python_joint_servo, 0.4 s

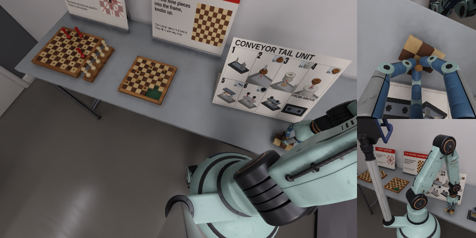R joints 62 25 141 16 13 -132, 140 -280 52, 0 0 -100, 58 81 -1, 9, tips 0 -9 146, 13 7 146, -12 7 146. Torso joints 320. Base. Head -5 69. Camera 24 205 695, 36 -3 -93, -9 -100 0
arm.servo_j([1.083, 0.442, 2.453, 0.273, 0.219, -2.300])
arm.gripper.move(0.009)
arm.move_thumb(0.000, -0.009, 0.146)
arm.move_index(0.013, 0.007, 0.146)
arm.move_middle(-0.012, 0.007, 0.146)
torso.move(0.320)
base.move(0.000, 0.000, 0.000)
head.move(-0.089, 1.200)

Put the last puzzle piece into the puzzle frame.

arm.servo_j([1.084, 0.384, 2.456, 0.220, 0.272, -2.247])
arm.gripper.move(0.000)
arm.move_thumb(0.000, 0.000, 0.141)
arm.move_index(0.000, 0.000, 0.139)
arm.move_middle(0.001, 0.001, 0.139)
base.move(0.000, 0.000, -0.001)
